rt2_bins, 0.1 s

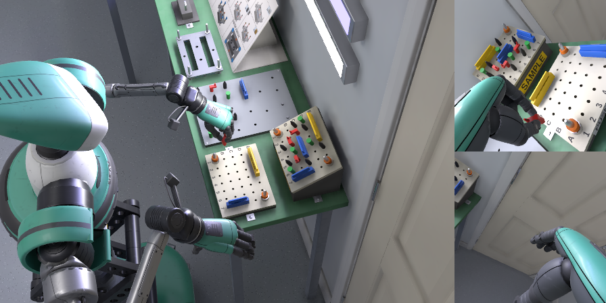R 350 -224 341, 0 0 -100, 100 0 0, 96, tips 15 -12 123, 21 106 124, 4 106 125, -13 107 122, -28 104 102. L 404 237 83, 13 -2 -99, -89 44 -13, 0, tips 15 -35 124, 17 -55 125, 7 -45 63, -10 -42 57, -22 -41 51. Base. Camera 336 -831 1652, 4 55 -84, 99 -14 -4

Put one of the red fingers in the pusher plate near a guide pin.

0 128 128 128 128 128 128 0 128 128 128 128 128 128 128 128 128 128 128 128 128 128 128 127 115 125 127 132 156 254 128 128 128 128 128 128 128 128 128 128 128 128 128 128 128 128 128 128
